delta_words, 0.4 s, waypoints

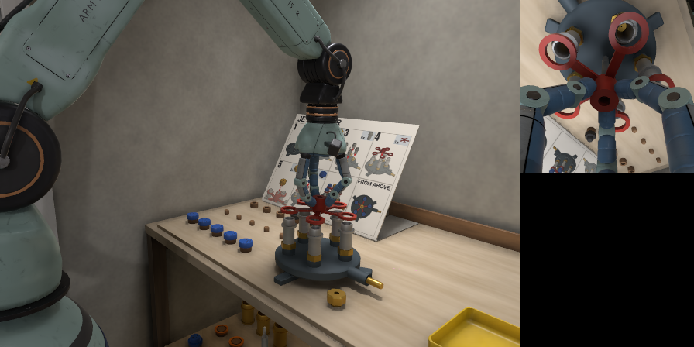R 113 223 739, -1 100 0, -92 -1 40, 20, tips 0 -20 145, 14 8 144, -15 8 145. Camera 379, 0 23 97, 100 0 0

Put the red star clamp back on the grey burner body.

R down 8 close 15t500512495i488492493m513491492
